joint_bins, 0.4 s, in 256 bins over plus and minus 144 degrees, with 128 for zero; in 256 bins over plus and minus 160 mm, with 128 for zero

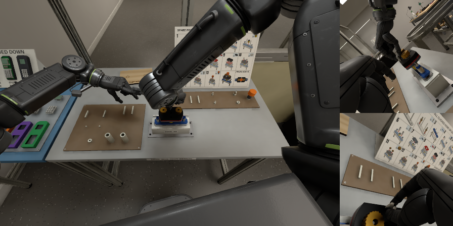R joints 130 11 -134 124 81 -72 146, 444 -96 139, 3 -1 -100, 76 -65 3, 0, tips 13 31 104, 13 49 105, 6 37 54, -8 33 49, -17 32 45. L joints 78 34 -85 71 144 -74 -87, 517 62 133, -15 -40 -90, 32 84 -43, 46, tips 12 1 103, 13 -79 103, 5 -36 62, -8 -33 55, -18 -32 50. Torso joints 740. Base. Head -13 53. Camera 125 -16 535, 58 -14 -80, -23 -97 0

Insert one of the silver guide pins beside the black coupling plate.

129 131 126 132 118 133 122 0 128 128 128 128 128 128 128 128 128 128 128 128 128 128 128 128 128 128 128 128 128 128 144 128 128 128 128 128 128 128 128 128 128 128 128 128 128 128 128 128 128 128 128 128
